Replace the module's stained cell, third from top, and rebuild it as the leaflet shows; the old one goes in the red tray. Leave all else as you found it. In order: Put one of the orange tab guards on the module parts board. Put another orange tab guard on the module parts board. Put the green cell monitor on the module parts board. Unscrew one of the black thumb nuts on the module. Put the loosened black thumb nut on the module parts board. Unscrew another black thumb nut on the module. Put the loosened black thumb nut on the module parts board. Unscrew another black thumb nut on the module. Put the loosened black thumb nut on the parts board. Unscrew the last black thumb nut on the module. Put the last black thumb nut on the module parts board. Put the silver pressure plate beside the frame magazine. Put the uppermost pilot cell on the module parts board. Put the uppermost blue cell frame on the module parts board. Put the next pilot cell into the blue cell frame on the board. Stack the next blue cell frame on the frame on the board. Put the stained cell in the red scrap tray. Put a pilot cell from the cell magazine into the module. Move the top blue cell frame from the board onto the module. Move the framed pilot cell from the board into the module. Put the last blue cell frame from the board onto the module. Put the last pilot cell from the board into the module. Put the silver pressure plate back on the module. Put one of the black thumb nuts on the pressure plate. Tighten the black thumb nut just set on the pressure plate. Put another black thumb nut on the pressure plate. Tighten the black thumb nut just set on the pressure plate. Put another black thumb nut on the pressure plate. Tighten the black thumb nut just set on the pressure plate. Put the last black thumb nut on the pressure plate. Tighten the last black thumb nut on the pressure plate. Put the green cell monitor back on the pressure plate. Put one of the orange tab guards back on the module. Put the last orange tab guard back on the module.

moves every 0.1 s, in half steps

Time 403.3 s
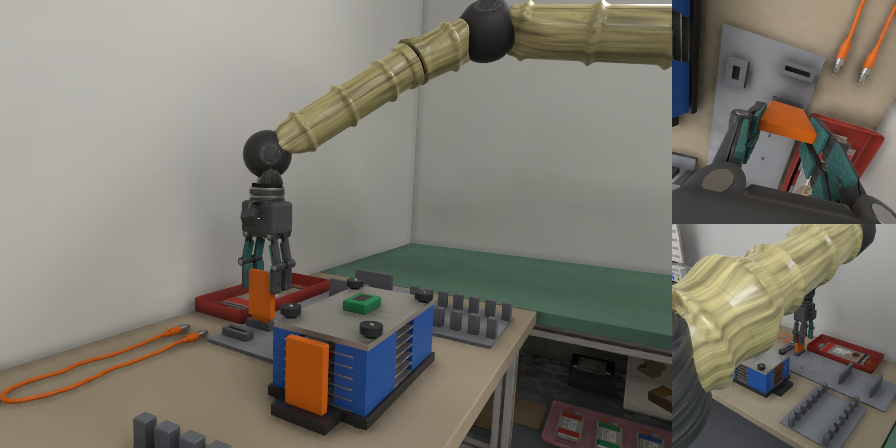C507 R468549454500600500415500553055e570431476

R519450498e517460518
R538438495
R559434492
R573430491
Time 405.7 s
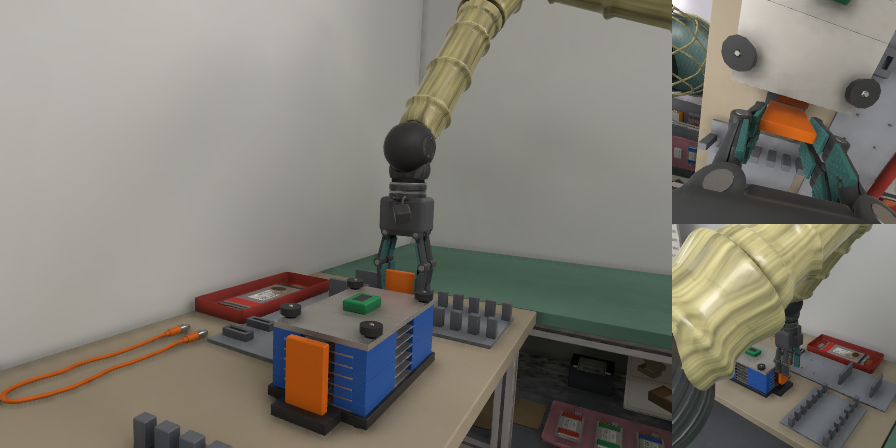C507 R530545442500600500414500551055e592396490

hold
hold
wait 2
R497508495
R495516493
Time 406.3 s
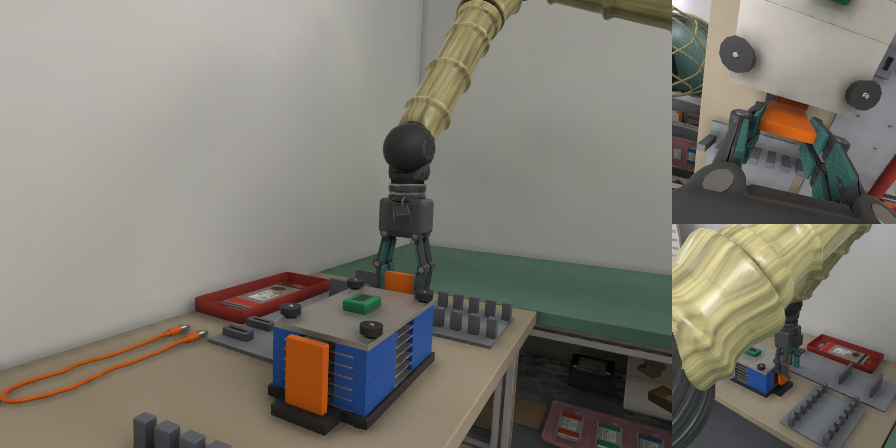C507 R530546442500600500414500551055e591397490

R495522493500498502500
R499522496
R502520498
R502514500
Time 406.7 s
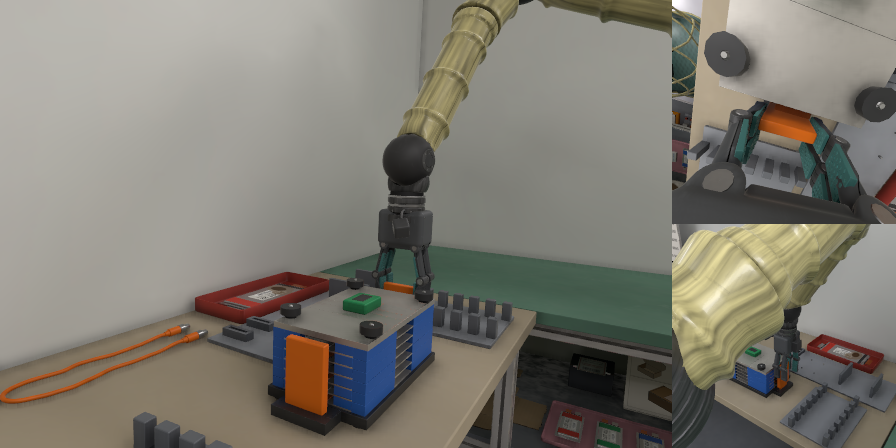C507 R530551441500600500414500550055e588399488

R500508500
hold
hold
hold
R500502500
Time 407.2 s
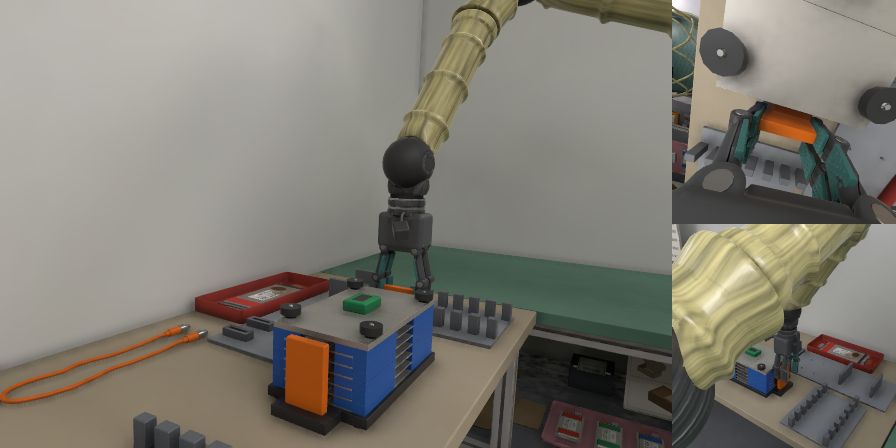C507 R530552441500600500414500550055e588400488

R498508500
R498512500
R500514500
R500516500
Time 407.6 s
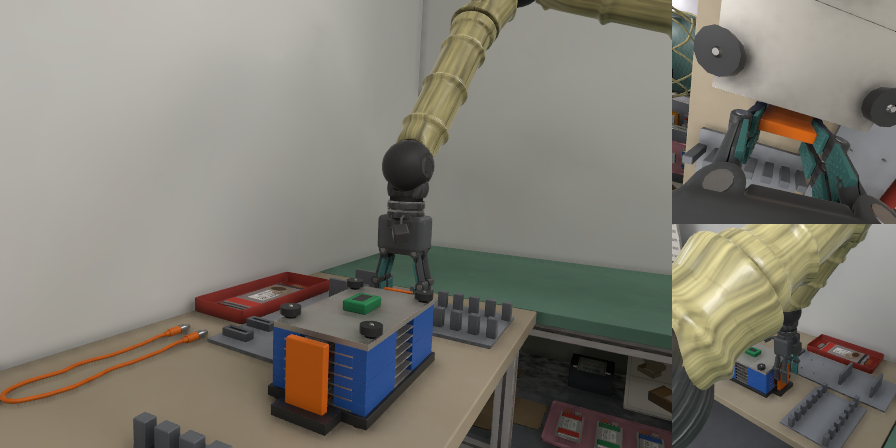C507 R530553441499600500414500550055e587401488

R500518500
R498518500
Re494514501
hold
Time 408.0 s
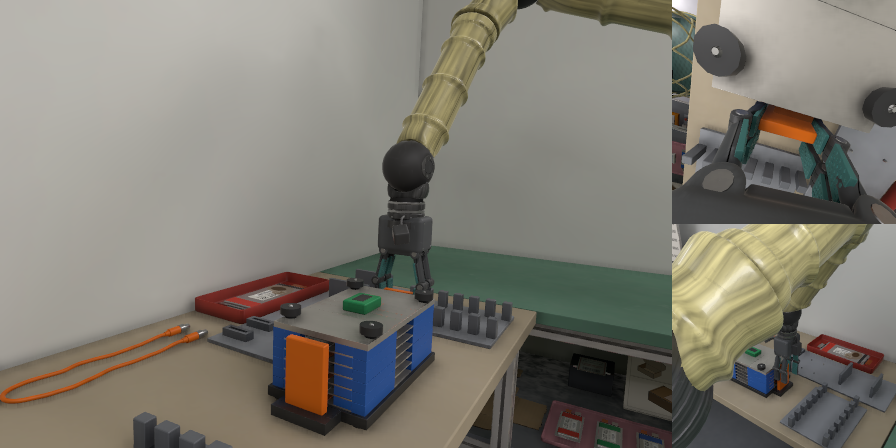C507 R530553441500600500414500550055e587402489

hold
R500506500
R500496500
R500494500
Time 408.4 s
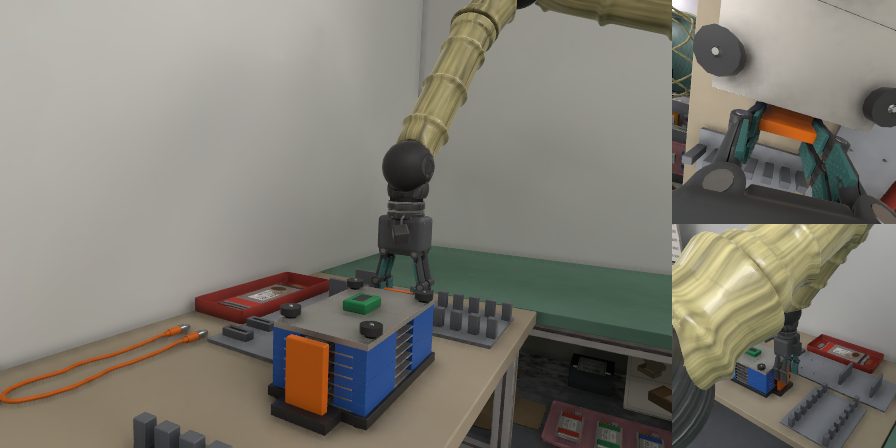C507 R530553441500600500414500550055e588401489

hold
hold
R500498498
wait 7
R500500500500500500525
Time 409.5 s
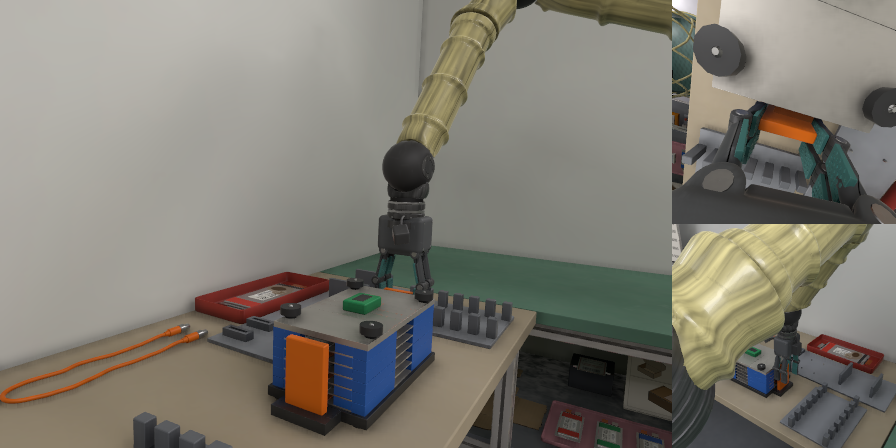C507 R530553441500600500414500550055e588401488

hold
hold
hold
R500496498
